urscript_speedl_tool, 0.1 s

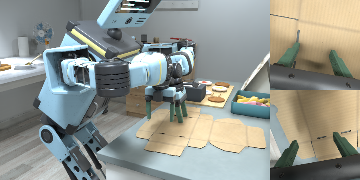R 103 386 995, 3 100 -1, 93 -3 -36, 81. L 214 430 1113, 25 96 -11, -41 0 -91, 70. Base. Camera 447, 0 27 96, 100 -1 0

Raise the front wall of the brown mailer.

speedl(in_tool([0.000, 0.000, 0.000, 0.00, 0.00, 0.00]), a=5) # right
rq_move(61) # right
speedl(in_tool([-0.032, 0.003, -0.009, -0.03, -0.04, 0.12]), a=5) # left
rq_move(93) # left
set_base([0.000, 0.000, 0.00])
